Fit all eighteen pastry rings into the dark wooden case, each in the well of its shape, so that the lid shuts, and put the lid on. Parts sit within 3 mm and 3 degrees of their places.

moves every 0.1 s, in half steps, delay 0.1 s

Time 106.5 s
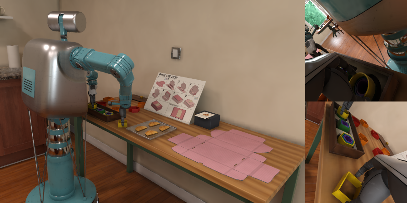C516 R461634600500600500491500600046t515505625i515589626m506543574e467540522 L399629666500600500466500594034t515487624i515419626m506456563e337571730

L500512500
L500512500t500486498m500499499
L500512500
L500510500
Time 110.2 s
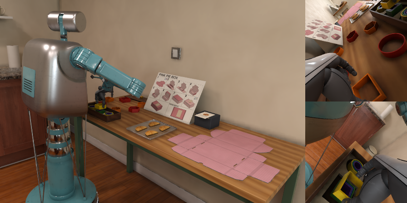C516 R417624648501600499430501571032t515513624i515577625m507544563e480576577 L417629733501600499417501555044t515494624i515413626m506457574e332564733

hold
R500500500 L500502500t499502500i500498500
L499504501t499505500i500495500
R500502503 L499508501t500505500
R501502504503500500500 L497510500
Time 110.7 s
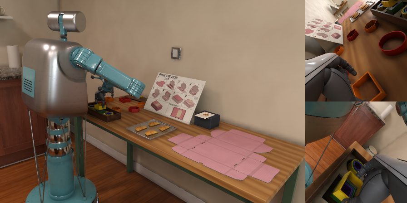C516 R417624648501600500430501571032t515513624i515577625m507544563e480576577 L417629733501600499417501555049t515497624i515409626m506457574e332564733

R501502504 L497512500
R501502504501502501500 L499512501
R501504504 L500512500
R500508503 L500512500
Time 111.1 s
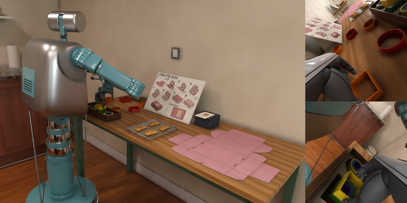C516 R417625649500600501430499572032t515513624i515577625m507544563e480577576 L416632733501600499417501555051t515499624i515408626m506457574e332566732

R500512500 L500510500
R500512500 L500510500
R500510500 L501510499
R500510500 L501512499
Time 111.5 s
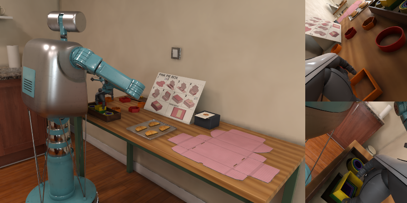C516 R417627649500600501430499572032t515513624i515577625m507544563e479577576 L416634733501600499417501555051t515499624i515408626m506457574e332566732

R499512499 L500508500
R497512497
R497512497
R500498500 L500500500
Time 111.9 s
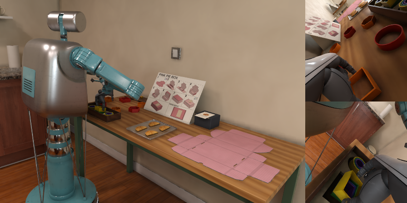C516 R417629649500600501430499572032t515514624i515577625m507544563e479578576 L417635733501600499417501555051t515499624i515408626m506457574e332567732

R501494501
Rt501513499i501486498m500501499
hold
hold
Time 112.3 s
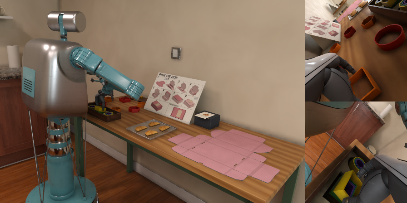C516 R417629649500600501430499572028t516516624i515575625m507545563e479578576 L417635733501600499417501555051t515499624i515408626m506457574e332567732

hold
R500500500501498499500t501514498
R497500497509498492500
R496500496515498484500
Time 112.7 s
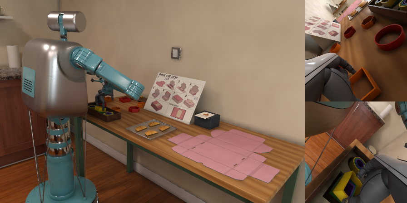C516 R417629649501600502430499571030t516516625i515575625m507545562e478579575 L417635733501600499417501555051t515499624i515408626m506457574e332567732

R496502493518498481500
R495504494518498481500
R495504494518498481500
R495502494518500484500
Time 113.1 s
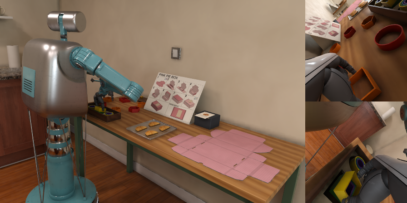C516 R417629648514598515429499570030t516515625i515576625m507545562e476582572 L417635733501600499417501555051t515499624i515408626m506457574e332567732

R496506496512500489500
R499508499
R500510500
R500510500
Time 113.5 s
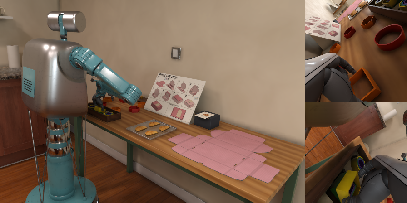C516 R416630648520596522429499570028t516516624i515574625m507545562e475584570 L417635733501600499417501555051t515499624i515408626m506457574e332567732

R500510500
R500498500
hold
hold
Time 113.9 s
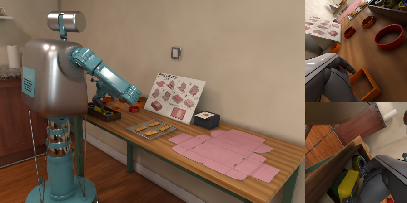C516 R416631648520596522429499570029t516516624i515575625m507545562e475584570 L417635733501600499417501555051t515499624i515408626m506457574e332567732

hold
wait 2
Rt500509499i501490499
Rt500503500i500497500
Rt500501500i500499500
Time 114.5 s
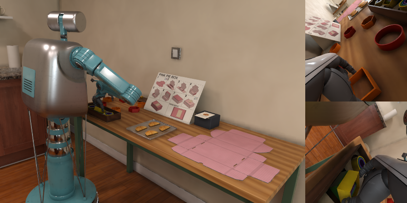C516 R416631648520596522429499570033t516513625i514578626m507545562e475584570 L417635733501600499417501555051t515499624i515408626m506457574e332567732

Rt501500500i500501500
Rt500499500i500501500
Rt500499500i500502500
Rt500494500i501507500m500499503
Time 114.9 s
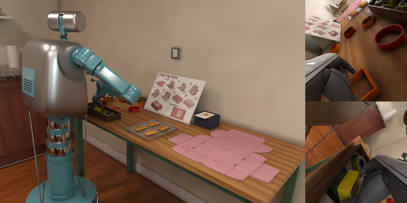C516 R416631648520596522429499570036t516512625i514580626m507545562e475584570 L417635733501600499417501555051t515499624i515408626m506457574e332567732

Rt499493500i501508500m500499506
Rt499496500i500505500
Rt499500500m500500506
R500500500497500503500i500499500m500500505
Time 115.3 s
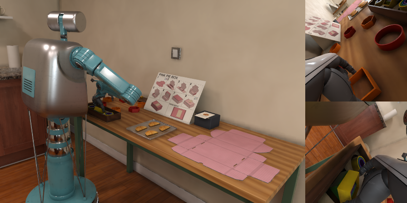C516 R416631648520596522429499570044t515506625i515587626m507544569e475584570 L417635733501600499417501555051t515499624i515408626m506457574e332567732

R503500500488500511500m500499505
R505500503479500519500
R505498506474500525500
R504498507474502525500
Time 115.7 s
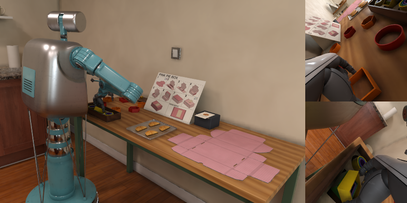C516 R417631648511599511429500570042t515507625i515586626m506543574e476582572 L417635733501600499417501555051t515499624i515408626m506457574e332567732

R505498506474502525500
R505500506474500525500
R505500506474500525500
R504500504473500524500
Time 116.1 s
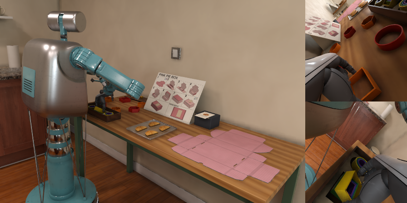C516 R417631648492599493429499570042t515507625i515586626m506543574e479578577 L417635733501600499417501555051t515499624i515408626m506457574e332567732

R504500504473500524500
R504502504474500525500
R504502504476502524500
R503502503479502521500
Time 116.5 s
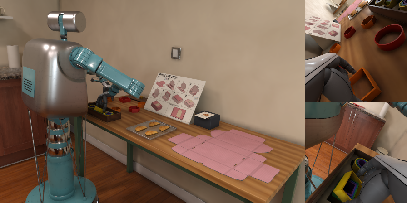C516 R417630649473592473429500571042t515507625i515586626m506543574e479578582 L417635733501600499417501555051t515499624i515408626m506457574e332567732

R501500501487500512500
R500500500
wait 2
Rt500502500i500499500
Rt500507500i500493500
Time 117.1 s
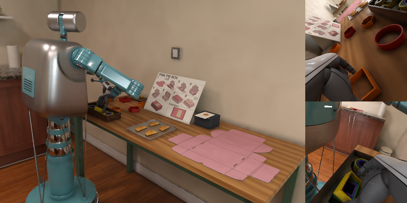C516 R417630649468589468429500571042t515508625i515586626m506543574e478579584 L417635733501600499417501555051t515499624i515408626m506457574e332567732

Rt500510500i500490500
Rt500509500i500490500
Rt501500500i500499500
Rt501502499i501494499
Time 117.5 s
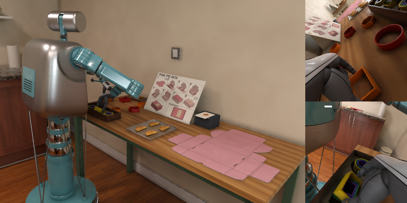C516 R417630649468589468429500571032t515514625i515579626m506543574e478579584 L417635733501600499417501555051t515499624i515408626m506457574e332567732

Rt501508499i502489498m500500497
Rt500513499i501487498
R500498500i501489498m500500497
R501496501t501516498i501487498m500500497
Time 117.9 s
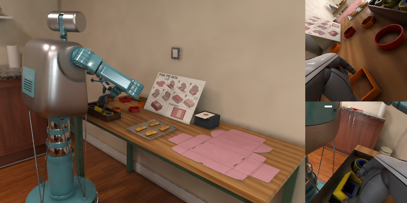C516 R417630649468589468429500571032t515513625i515577625m507543571e478579584 L417635733501600499417501555051t515499624i515408626m506457574e332567732

R500492500501500499500t501515498m500500497
R497490497510500491500m500500497
R495488494518500484500
R493486493520500480500t500514498m500500497
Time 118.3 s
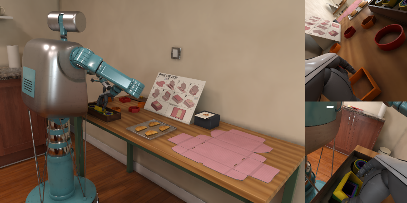C516 R417629648474593474429500571032t515514625i515577625m507543567e479577582 L417635733501600499417501555051t515499624i515408626m506457574e332567732

R493488493521500479500e511484488
R491490492521498479500t501514498m500500497
R491490492521498481500
R492490491521498481500
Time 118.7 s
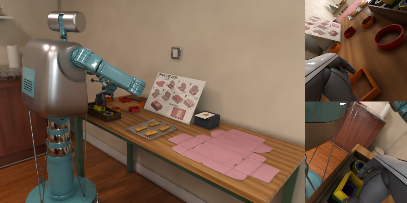C516 R416626647488599488429500570032t515514624i515577625m507543564e481575579 L417635733501600499417501555051t515499624i515408626m506457574e332567732

R492490491520500480500m500501499
R492490491521500479500
R492492494519500483500
R495496497510500491500
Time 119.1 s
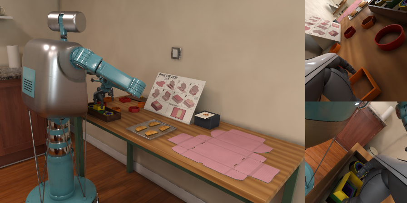C516 R415625646503600503429500570032t515514624i515577625m507544563e480576576 L417635733501600499417501555051t515499624i515408626m506457574e332567732

hold
hold
hold
R500502500
R500506500499502499500
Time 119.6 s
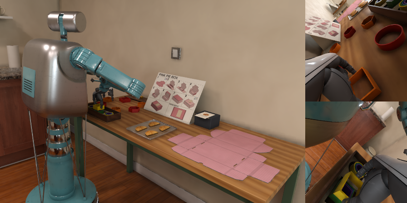C516 R414625646504600504429500570032t515514624i515577625m507544563e480577576 L417635733501600499417501555051t515499624i515408626m506457574e332567732

R500510500
R500512500
R500512500
R500512500
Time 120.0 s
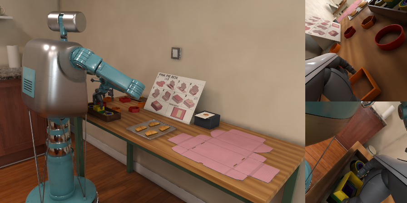C516 R414627646505600503430501571032t515514624i515577625m507544563e479578576 L417635733501600499417501555051t515499624i515408626m506457574e332567732

R500512500
R500512500
R503512500
R505510503500498500500
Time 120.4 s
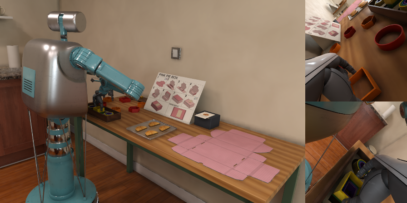C516 R415629646505600503429501571032t515514624i515577625m507544563e479579576 L417635733501600499417501555051t515499624i515408626m506457574e332567732

R507508505
R505506506
R507506507
R507506507
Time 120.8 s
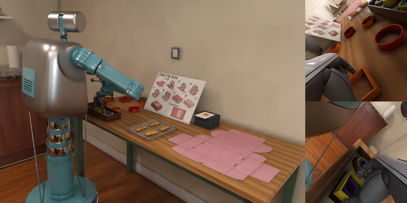C516 R416631647505600503429501570032t515514624i515577625m507544563e479578576 L417635733501600499417501555051t515499624i515408626m506457574e332567732

R508506506
R507506505
R505506503
R501504501
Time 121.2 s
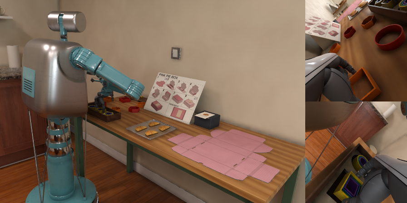C516 R417632648505600503429501570032t515514624i515577625m507544563e479578576 L417635733501600499417501555051t515499624i515408626m506457574e332567732

R497504500
R496504498
R496504496
R496504496
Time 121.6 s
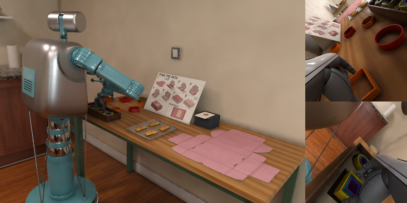C516 R417633648505600503429501570032t515514624i515577625m507544563e478579576 L417635733501600499417501555051t515499624i515408626m506457574e332567732

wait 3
Rt501512499i501488499m500501500 Lt500499500
Rt500506500i500495500 Lt500493500i500505500
Rt500499500i500500499m500499500 Lt500488500i500510500
Rt500499500i500501500m500499500 Lt500488500i500510500
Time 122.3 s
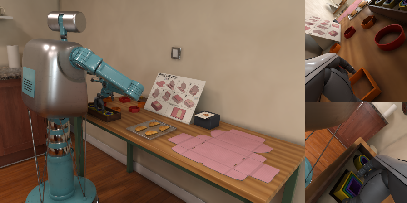C516 R416633648505600503429501570033t515513625i515578626m507545563e478579576 L417635733501600499417501555046t515495624i515411626m506457574e332567732

Rt500498500i500501500 Lt500489500i500510500
Rt500498500i500502500 Lt501500500i501500500
Rt500496500i500504500 Lt500496500i501505500m500500499
Ri500506500m500499505 Lt500490499i501511499m500500497
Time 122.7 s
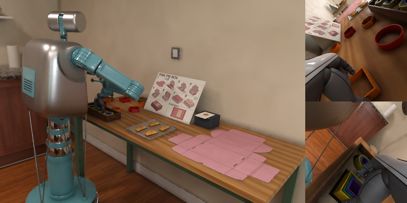C516 R416633648505600503429501570036t515511625i515579625m507544563e478579576 L417635733501600499417501555038t515489625i515416626m506457574e332567732

Rt500499500i500507500m500500506 Lt500488499i501513499
Ri500507500m500500506 Lt501486499i501514499m500500497
Ri500508500m500500506 Lt501486499m500500497
R499486501m500500505 L500486500t501486498i501513498m500500497
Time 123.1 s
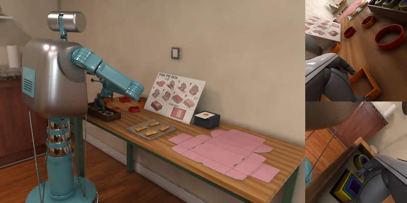C516 R417633648505600503429501570039t515508625i515582625m507544569e478579576 L417635733501600499417501555032t515486624i516420625m506457571e332567732

R499468501 L500466500t501486498m500500497
R509452508500504500500i500498500 L502444493500502500500m500500497
R520448517500508500500 L501430480500506500500m500500497
R545462535500516500500i500497500 L500444452500508500500
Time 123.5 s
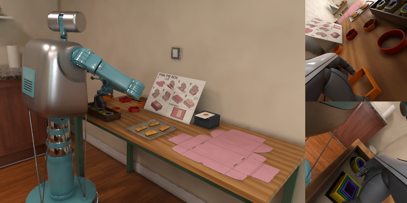C516 R417628649505600504429501571042t515509625i515588625m507544574e480577577 L417629733501600499417501556033t515486624i516419625m506457567e331565733

R566482554500524500500 L499472418500508500500m500499498
R581496564499528501500e508480512 L500494398499508501500e496494501
R585500569500530503500e506484516 L502498394499508501500
R585502569500530503500e503490519 L504498393500508500500m500499498
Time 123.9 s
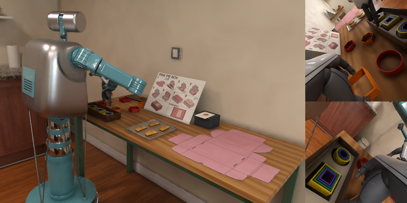C516 R430622658505600502441501581041t515509625i515585625m507544574e482573579 L417621718500600500420500560035t515487624i515418625m506456564e329562734

R584502567501530501500e500494524 L502500391500508500500
R582502569500530500500 L501500392499508499500
R582502566500530500500 L501500392497508500500
R582502566500530500500 L502500394499508501500
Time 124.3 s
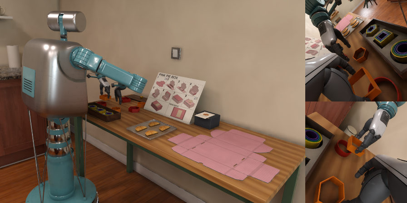C516 R449623674503600501463501593041t515509625i515585625m507544574e482571586 L417621692501600500424500565037t515488624i515417625m506455562e334564733

R585502566501532501500 L502500394500508500500
R587500568501532501500 L502498394500508500500
R584500567500530500500 L502498397499506499500
R581500564500528500500 L501500405500506500500
